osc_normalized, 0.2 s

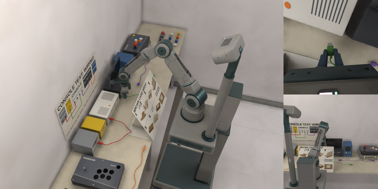R 576 -30 94, 0 0 -100, 45 -89 0, 17. Base. Camera 28 1195 1505, 22 -66 -72, -94 -33 1

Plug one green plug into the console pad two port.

[0.002, 0.166, -0.037, 0.000, 0.002, -0.178, 0.84, 0.000, 0.000, 0.000]
